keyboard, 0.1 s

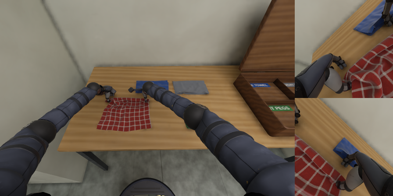R -15 665 569, 0 100 -1, -8 1 100, 51, tips 15 9 124, 24 75 126, 7 75 125, -10 41 66, -22 39 59. L -265 667 564, 0 100 0, -13 0 -99, 48, tips 16 -12 124, 24 -75 125, 6 -75 125, -10 -40 66, -21 -39 59. Base. Head 0 50. Camera 681, 0 77 64, 100 0 0

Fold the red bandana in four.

R> r11 w1 x5 thumb 0 1 0 L> a1 r10 x3 thumb -1 -1 0
